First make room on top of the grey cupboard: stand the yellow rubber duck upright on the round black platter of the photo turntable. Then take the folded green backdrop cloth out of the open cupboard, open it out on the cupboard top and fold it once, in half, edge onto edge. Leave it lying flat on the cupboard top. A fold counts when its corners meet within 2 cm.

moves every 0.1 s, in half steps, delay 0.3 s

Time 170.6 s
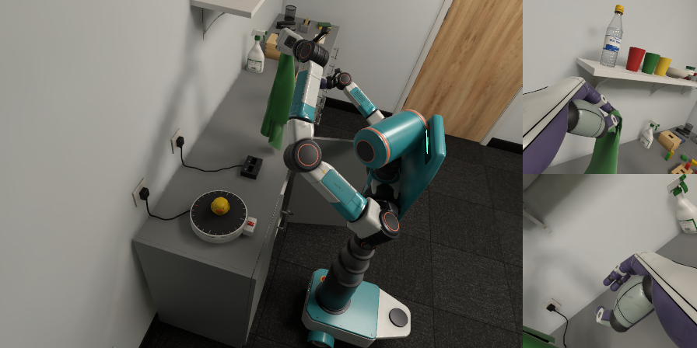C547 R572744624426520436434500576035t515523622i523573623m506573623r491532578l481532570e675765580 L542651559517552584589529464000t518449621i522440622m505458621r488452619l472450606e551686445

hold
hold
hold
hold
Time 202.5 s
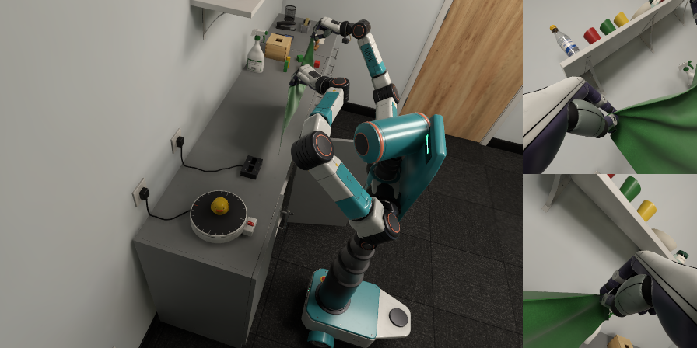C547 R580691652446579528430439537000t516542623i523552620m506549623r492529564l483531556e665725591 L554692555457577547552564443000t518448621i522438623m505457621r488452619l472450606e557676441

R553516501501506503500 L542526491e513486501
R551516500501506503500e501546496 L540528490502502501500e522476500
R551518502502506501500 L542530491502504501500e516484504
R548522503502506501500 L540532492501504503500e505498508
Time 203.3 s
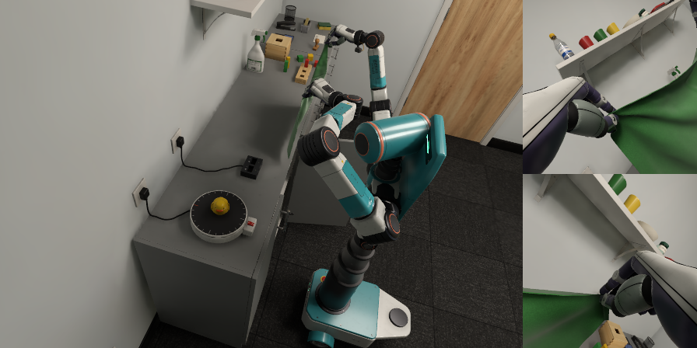C547 R600699653445576535436435541000t516542623i523552620m506549623r492529564l483531556e664744590 L570704552457574552547568443000t518448621i522438623m505457621r488452619l472450606e560673442

R479538505 L479538505
R467544509500504500500 L467542509
R454548513500506500500 L456546513498500499500e466546504
R447550514500506500500 L447548514e455572506
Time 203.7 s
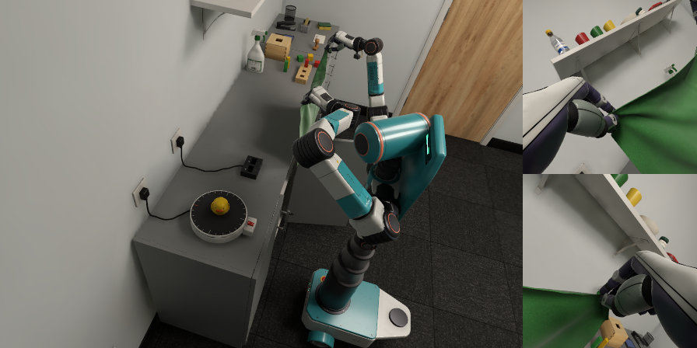C547 R600707654446576535436435542000t516542623i523552620m506549623r492529564l483531556e663752589 L569713553457573553547568444000t518448621i522438623m505457621r488452619l472450606e558677445

R445548515500506500500 L445548515499500497500e452584503
R445550515500506500500 L447546514497500497500e459582501
R446548513500506500500 L447544514e468576500
R446548513502506501500 L446546513498500499500e472572496
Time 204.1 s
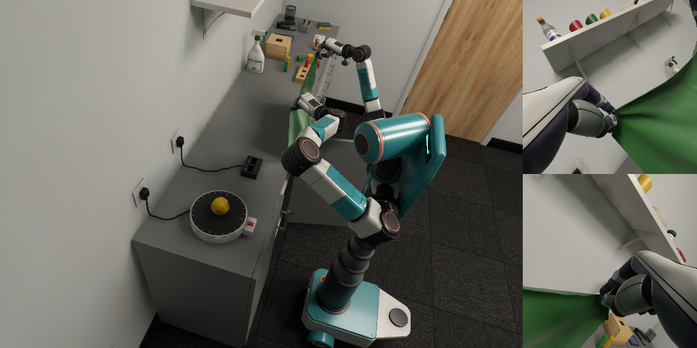C547 R589718657447576537438435545000t516542623i523552620m506549623r492529564l483531556e662757587 L559723556457574552547567443000t518448621i522438623m505457621r488452619l472450606e550688446

R445548515502506501500 L445548515
R446548513500506500500 L447546516499500497500
R447548514500506500500 L447546514
R445548515502506501500 L446546513498500499500e493530502
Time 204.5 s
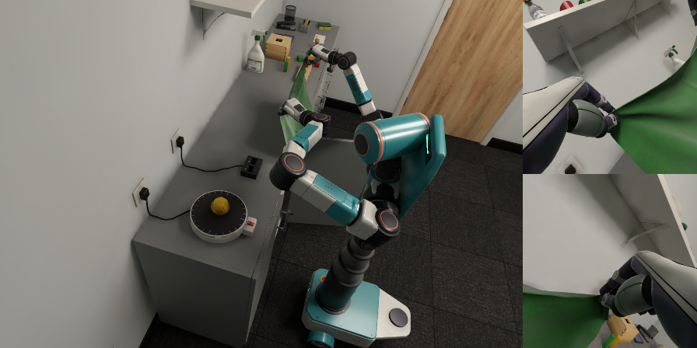C547 R577729661449576540440436547000t516542623i523552620m506548623r492529564l483531556e660760587 L547734559459576550548565441000t518448621i522438623m505457621r488452619l472450606e543706446

R445548515501508503500 L445546515496500499500e496526500
R446550513499508502500 L447546516497500497500e497528503
R446550513500506500500 L449546515e495546502
R447546514500506500500 L449544515498500499500e495566502
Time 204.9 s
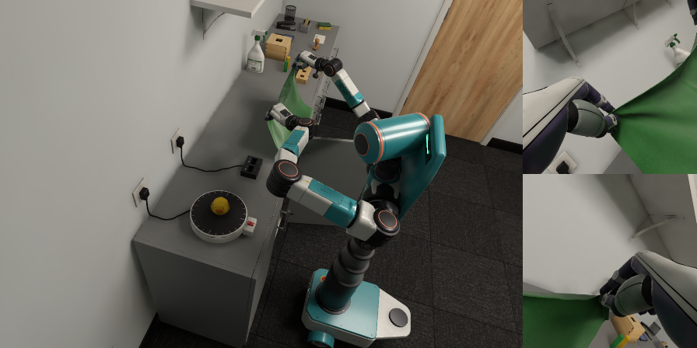C547 R564740665452577542442436550000t516542623i523552620m506548623r492529564l483531556e657760587 L534745563460577549549563440000t518448621i522438623m505457621r488452619l472450606e540714446

R450544513500506500500 L452542514e498572506
R464530510502504501500 L465528508e500546504
R481516504 L481516504501500498500
R496504500 L494504500
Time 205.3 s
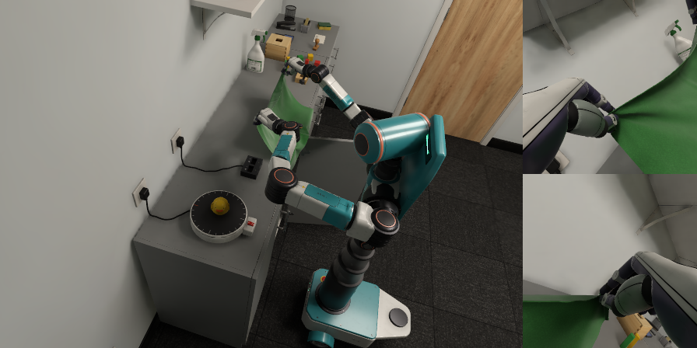C547 R552751668454577544445436553000t516542623i523552620m506549623r492529564l483531556e648762587 L523755566461579547550561439000t519448621i522438623m505457621r488452619l472450606e539724447

L500502500500500500500
hold
hold
R501498498
